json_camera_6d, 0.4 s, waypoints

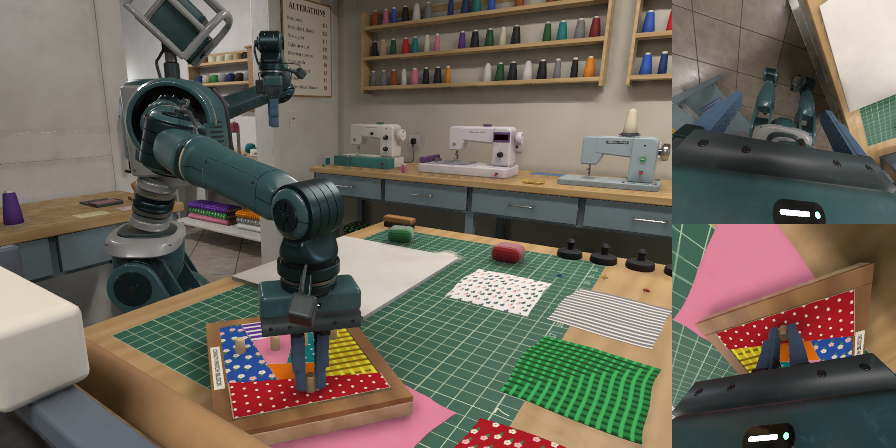R -31 184 558, 0 96 29, -98 6 -21, 13. L -174 -284 1297, 1 97 24, 19 23 -95, 110. Base. Camera 1201, -1 -97 -24
{"right": {"position": [-0.031, 0.184, 0.558], "rotation": [0.214, 0.284, -0.935, -0.977, 0.058, -0.206], "gripper": 0.013}, "left": {"position": [-0.174, -0.284, 1.297], "rotation": [0.982, -0.050, 0.181, 0.187, 0.230, -0.955], "gripper": 0.110}, "base": [0.000, 0.000, 0.000]}

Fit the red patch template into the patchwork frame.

{"right": {"position": [-0.030, 0.189, 0.561], "rotation": [0.214, 0.228, -0.950, -0.977, 0.049, -0.209], "gripper": 0.000}, "left": {"position": [-0.174, -0.284, 1.297], "rotation": [0.982, -0.050, 0.181, 0.187, 0.231, -0.955], "gripper": 0.110}, "base": [0.000, 0.000, 0.000]}
